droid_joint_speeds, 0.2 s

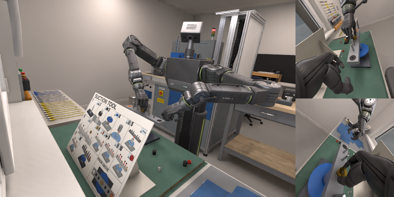R joints 123 19 -139 113 129 -11 -21, 442 6 976, 0 0 -100, 24 97 0, 13, tips 13 21 104, 12 56 106, 6 37 54, -8 35 49, -18 35 44. L joints 67 71 -72 113 106 -57 -17, 441 211 982, -21 -16 -96, -57 82 0, 17, tips 14 -19 90, 14 -60 92, 5 -37 62, -8 -34 55, -18 -33 50. Torso joints 741. Base. Camera 992 625 1273, -66 -70 -27, -74 66 8

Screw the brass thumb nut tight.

[-0.01, 0.00, 0.01, -0.02, 0.00, -0.01, 0.00, 0.79, -0.013, -0.041, 0.005, -0.003, 0.046, 0.007, 0.000, -0.001, -0.006, 0.001, -0.001, -0.005, 0.000, 0.000, 0.000, 0.00, -0.01, 0.00, -0.01, 0.00, 0.00, 0.00, 0.79, 0.000, 0.000, 0.000, 0.000, 0.000, 0.000, 0.000, 0.000, 0.000, 0.000, 0.000, 0.000, 0.000, 0.000, 0.000, 0.000, 0.000, 0.000, 0.00]
